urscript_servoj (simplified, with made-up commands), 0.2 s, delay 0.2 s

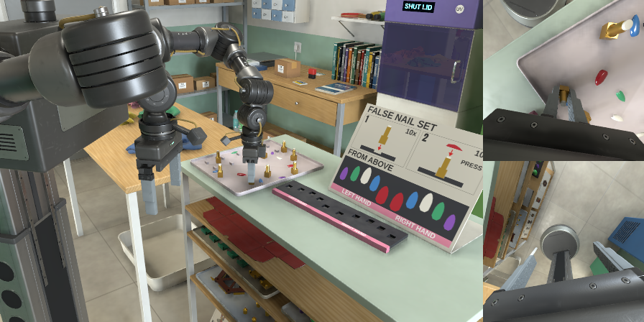R joints 103 20 -90 138 -84 12 -152, 362 -135 1097, 0 0 -100, 0 -100 0, 110. L joints 87 58 -120 109 -59 -12 145, 418 412 879, 0 0 -100, -13 99 0, 17. Torso joints 830. Base. Camera 685 -816 1489, -22 89 -40, 97 23 -1
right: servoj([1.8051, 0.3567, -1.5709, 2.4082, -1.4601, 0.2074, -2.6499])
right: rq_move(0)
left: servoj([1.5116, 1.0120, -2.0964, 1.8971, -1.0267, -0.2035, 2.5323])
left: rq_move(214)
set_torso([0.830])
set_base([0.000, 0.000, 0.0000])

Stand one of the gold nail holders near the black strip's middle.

right: servoj([1.8053, 0.3576, -1.5707, 2.4100, -1.4599, 0.2072, -2.6488])
left: servoj([1.5509, 1.0196, -2.0814, 1.9212, -1.0718, -0.1818, 2.5536])
left: rq_move(234)
set_base([0.000, 0.000, -0.0001])
